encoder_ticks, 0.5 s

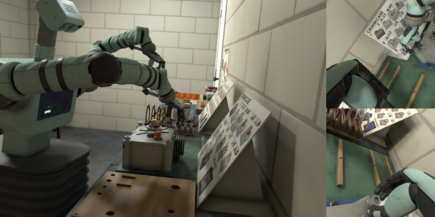R joints 114 18 -85 78 99 -58 54, 496 191 979, 0 0 -100, 61 80 0, 21, tips 13 22 105, 18 56 105, 3 56 105. L joints 86 129 -49 128 139 -78 41, 364 359 1143, 0 0 -100, -98 19 0, 0, tips 18 -37 67, 14 -40 105, 5 -37 62. Torso joints 201. Camera 742 -871 1241, -26 95 -18, 96 28 6
3345,2251,1075,2934,3169,1392,2663,21,13,22,105,18,56,105,3,56,105,3028,3521,1493,3506,3627,1166,2510,0,18,-37,67,14,-40,105,5,-37,62,201

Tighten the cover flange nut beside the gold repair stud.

3348,2250,1076,2936,3170,1390,2667,23,13,22,105,18,57,105,3,56,105,3029,3522,1492,3507,3628,1166,2510,0,18,-37,67,14,-40,105,5,-37,62,201
